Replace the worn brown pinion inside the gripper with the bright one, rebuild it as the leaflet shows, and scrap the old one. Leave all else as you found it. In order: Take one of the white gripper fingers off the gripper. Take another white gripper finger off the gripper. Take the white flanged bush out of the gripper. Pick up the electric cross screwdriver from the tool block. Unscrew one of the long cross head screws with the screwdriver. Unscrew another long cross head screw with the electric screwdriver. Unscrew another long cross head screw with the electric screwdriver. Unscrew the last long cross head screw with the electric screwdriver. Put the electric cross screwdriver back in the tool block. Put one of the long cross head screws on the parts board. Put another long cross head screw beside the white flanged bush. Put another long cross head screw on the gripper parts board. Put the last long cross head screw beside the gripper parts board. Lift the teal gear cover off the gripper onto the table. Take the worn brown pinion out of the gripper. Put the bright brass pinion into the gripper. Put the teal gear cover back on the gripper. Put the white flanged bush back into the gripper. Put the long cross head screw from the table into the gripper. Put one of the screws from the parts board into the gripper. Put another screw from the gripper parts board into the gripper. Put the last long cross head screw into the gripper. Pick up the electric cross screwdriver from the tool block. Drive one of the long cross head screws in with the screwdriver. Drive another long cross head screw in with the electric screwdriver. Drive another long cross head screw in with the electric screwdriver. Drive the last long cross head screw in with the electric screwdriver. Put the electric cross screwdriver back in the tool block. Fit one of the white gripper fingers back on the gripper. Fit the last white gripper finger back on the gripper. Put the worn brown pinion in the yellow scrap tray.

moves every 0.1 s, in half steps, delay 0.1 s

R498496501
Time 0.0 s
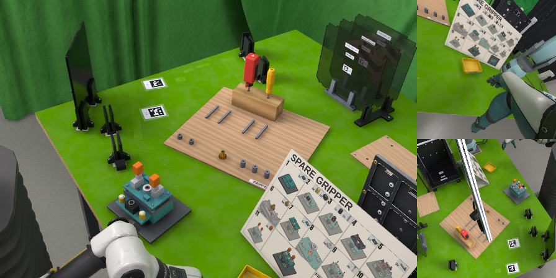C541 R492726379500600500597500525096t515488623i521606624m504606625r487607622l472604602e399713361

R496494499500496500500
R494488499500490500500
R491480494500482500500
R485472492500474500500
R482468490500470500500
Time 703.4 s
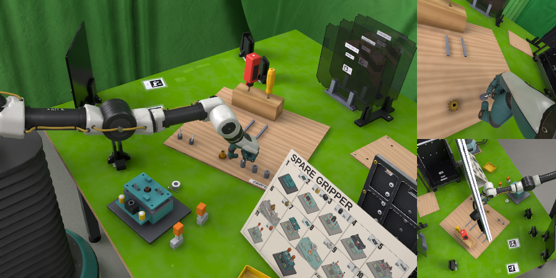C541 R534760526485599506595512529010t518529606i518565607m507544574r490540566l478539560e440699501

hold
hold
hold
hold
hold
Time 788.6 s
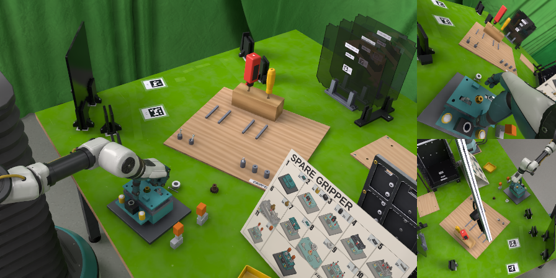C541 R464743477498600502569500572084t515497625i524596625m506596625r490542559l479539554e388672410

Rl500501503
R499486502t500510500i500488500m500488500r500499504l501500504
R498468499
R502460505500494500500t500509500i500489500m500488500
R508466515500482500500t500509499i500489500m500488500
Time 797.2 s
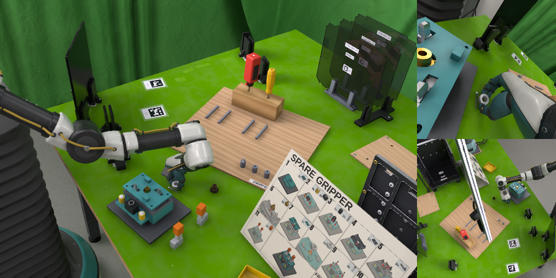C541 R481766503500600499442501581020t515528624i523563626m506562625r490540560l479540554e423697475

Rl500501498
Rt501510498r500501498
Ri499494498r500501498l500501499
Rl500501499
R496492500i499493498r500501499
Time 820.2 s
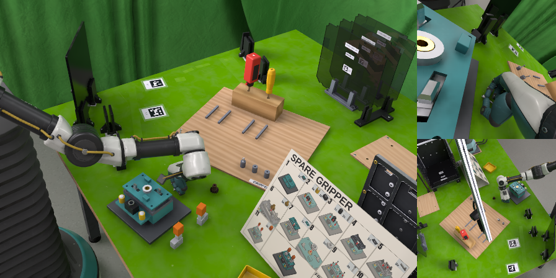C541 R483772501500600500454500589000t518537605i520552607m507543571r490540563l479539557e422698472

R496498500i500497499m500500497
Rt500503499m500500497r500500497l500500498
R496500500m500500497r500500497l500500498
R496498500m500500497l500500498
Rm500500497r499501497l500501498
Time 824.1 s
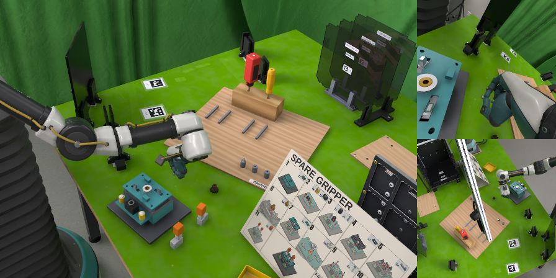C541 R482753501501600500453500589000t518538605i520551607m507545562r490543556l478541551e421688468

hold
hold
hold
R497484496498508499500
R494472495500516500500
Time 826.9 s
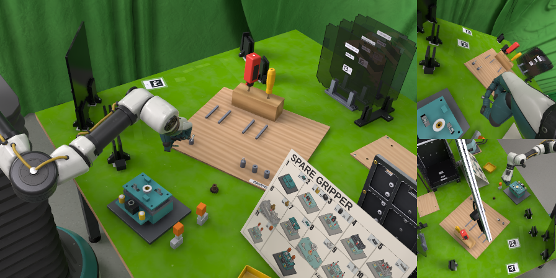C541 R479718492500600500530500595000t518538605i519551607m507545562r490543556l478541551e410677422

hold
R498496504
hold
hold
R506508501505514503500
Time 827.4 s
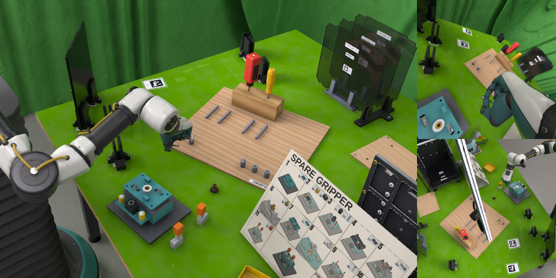C541 R480718493500600500530500595000t518538605i519551607m507545562r490543556l478541551e410677423

R515518501512528504500
R520524501515536505500
R521524499517536506500
R519520498518534504500
R515518496518534504500
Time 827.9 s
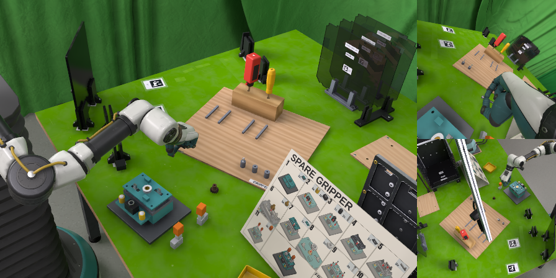C541 R484723493497599511552492585000t518538605i519551607m507545562r490543556l478541551e408679422

R513516495518532504500
R513514495518530504500
R513512495519530503500
R512512493521530503500
R511512492521528503500
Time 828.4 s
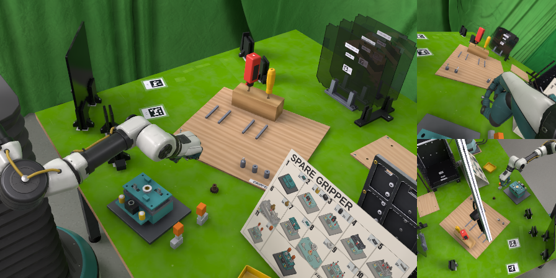C541 R488727492499596528574482565000t518538605i519551607m507545562r490543556l478541551e404680420

R509510491521526503500
R507508490521526503500
R505508489521524503500
R505508489521524503500
R504508487522522504500
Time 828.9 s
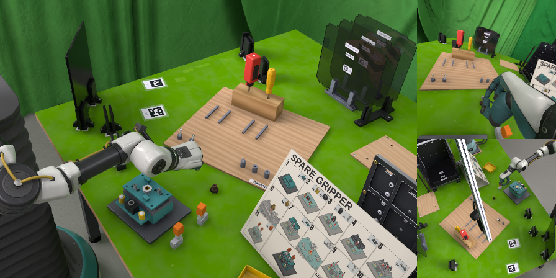C541 R491730490503589545587475542000t518538605i519551607m507545562r490543556l478541551e400681417

R504506487523522503500
R503504486523520503500
R500502487523518503500
R499500484523518503500
R495500482525516503500
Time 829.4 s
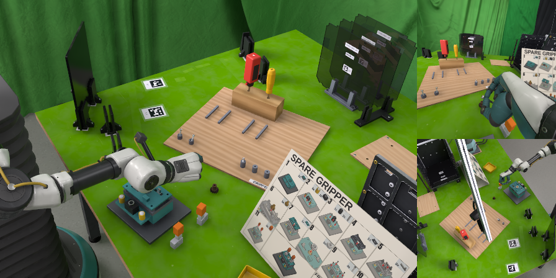C541 R492732487510578561594472521000t518538605i519551607m507545562r490543556l478541551e396682415

R493498483525514503500
R493496483525514503500
R490494484525514503500
R488494483525512503500
R486492484526508502500
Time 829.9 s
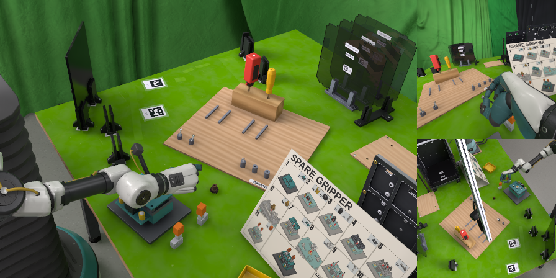C541 R491731482517563576596472502000t518538605i519551607m507545562r490543556l478541551e392683413

R485492486521506502500
R486492488519506503500e488498492
R485492490519506503500e480512499
R479492488521504503500e479510497
R474490485523502503500
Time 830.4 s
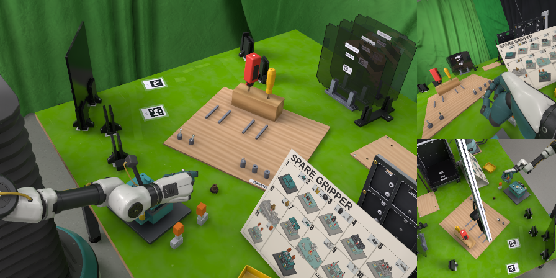C541 R489730478520548585596475492000t518538605i519551607m507545562r490543556l478541551e388683411

R470488483527502504500
R470486483527502504500
R471484481526500506500
R469486481526498506500
R467488481526496506500
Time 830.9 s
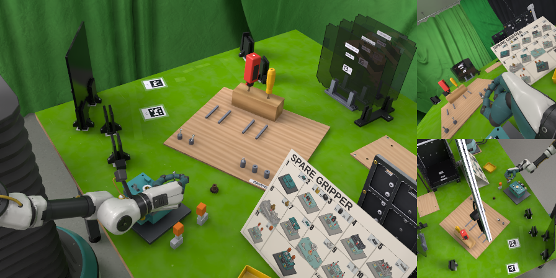C541 R482728473519529594597482486000t518538605i519551607m507545562r490543556l478541551e384682408

R464488482526496506500
R462486481528496507500t500503500i501495497
R462484481528494507500
R462486481525492508500
R464488482522492509500
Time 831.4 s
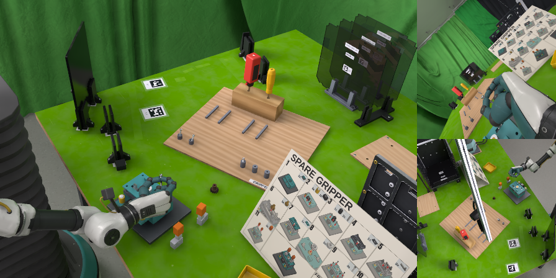C541 R473724468514507599599492487000t518538606i519551607m507545562r490543556l478541551e380681406

R476490490515494505500
hold
hold
R500496504500500500500
hold
R499498502
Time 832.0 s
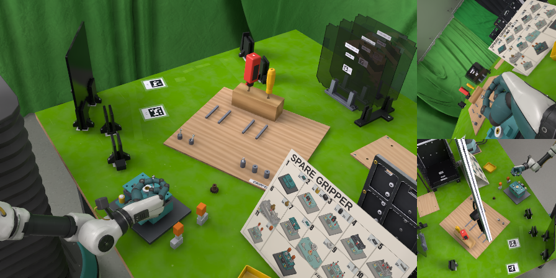C541 R469723466510499599599496490000t518538606i519551607m507545562r490543556l478541551e378680405

R499502502
R499506502500498500500
R497508501
R497508501
R496510503499500502500
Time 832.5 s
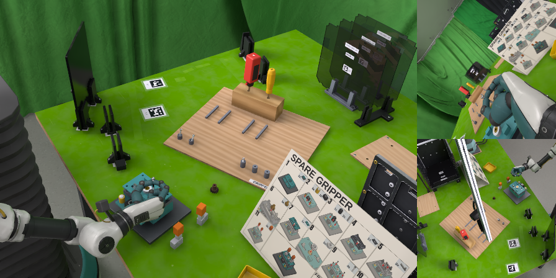C541 R469725466509498600599496490000t518538606i519551607m507545562r490543556l478541551e377683407

R496510503501498503500
R497508501
R499508502
R497508501500498500500
R497508501
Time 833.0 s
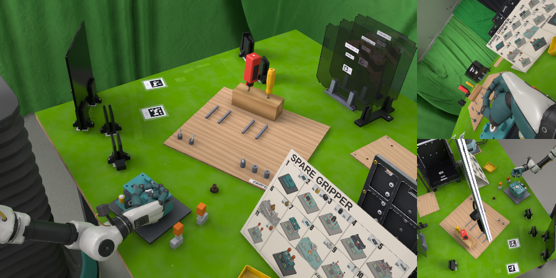C541 R468728466509498600600497491000t518538606i519551607m507545562r490543556l478541551e376687409

R498508504
R498510504499498502500
R498508504
R499508502
R497508501500498500500
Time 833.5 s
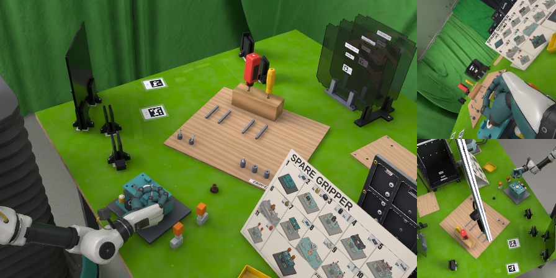C541 R468731466507498600600498493000t518538606i519551607m507545562r490543556l478541551e375690412

R497510501
R498508504502498501500
R498508504
R499508502
R499508502499498502500
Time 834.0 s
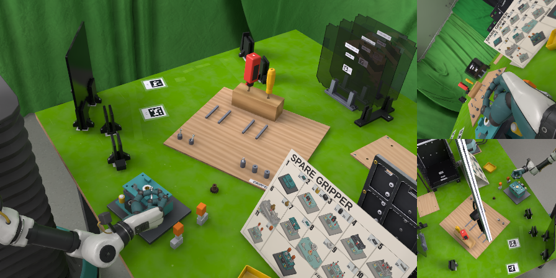C541 R468734466506497600600499494000t518538606i519551607m507545562r490543556l478541551e375693416

R499508502
R498508504
R499508502500498500500
R499510502
R499508502
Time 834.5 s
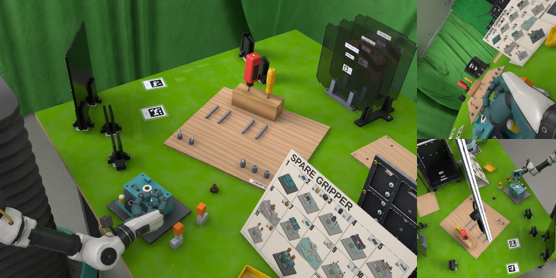C541 R467737465504497600600499496000t518538606i519551607m507545562r490543556l478541551e376696418

hold
R499498502
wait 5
R500496504
hold
hold
hold
R499498502
R498500504
R498504504
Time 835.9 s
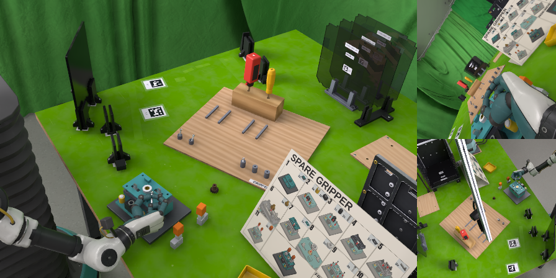C541 R467738466504497600600499496000t518538606i519551607m507545562r490543556l478541551e377697420

R498506504
R498508504
R498506504
R496506503
R496504503
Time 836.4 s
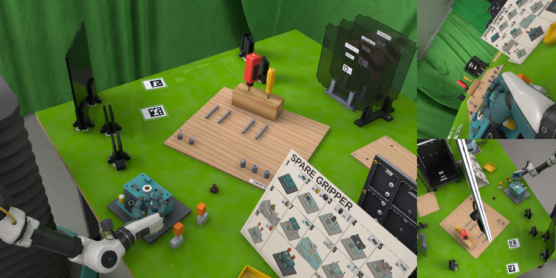C541 R467740466504497600600499496000t518538606i519551607m507545562r490543556l478541551e377698422

R498502504
hold
hold
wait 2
R502496501
R502498501
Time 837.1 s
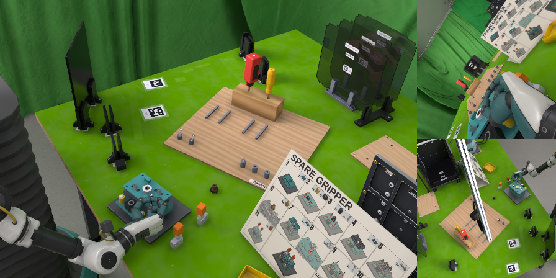C541 R467742466504497600600499496000t518538606i519551607m507545562r490543556l478541551e377699423

R502500501
hold
R499500502
R496502503
R498504504
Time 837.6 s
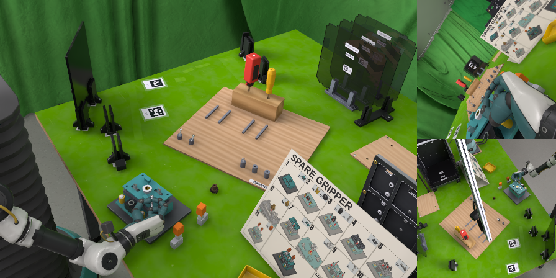C541 R467742466504497600600499496000t518538606i519551607m507545562r490543556l478541551e378700424

R499502502
hold
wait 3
R500498500
R498500499
R498500499
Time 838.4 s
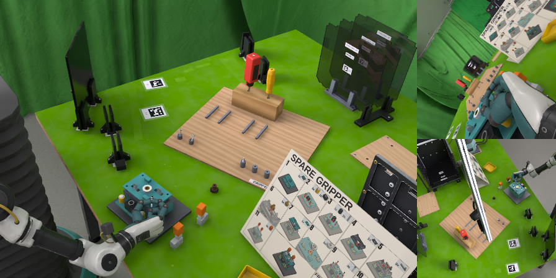C541 R467743465504497600600499496000t518538606i519551607m507545562r490543556l478541551e378700425

R498500499
R499496502
hold
hold
hold
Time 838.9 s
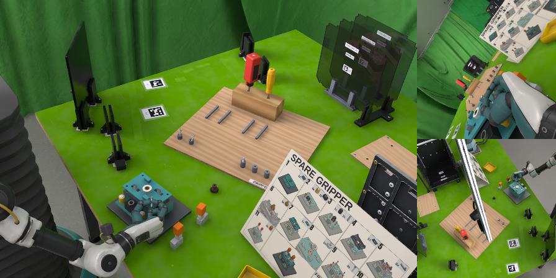C541 R467743465504497600600500496000t518538606i519551607m507545562r490543556l478541551e378700425

hold
hold
hold
R499494502
R498494499
hold
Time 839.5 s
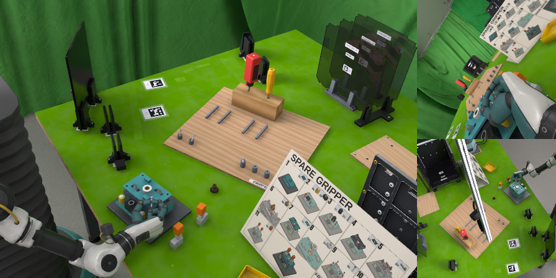C541 R467743465504497600600499496000t518538606i519551607m507545562r490543556l478541551e378700425

R498496499
hold
R500498500
R499500502
R498502504
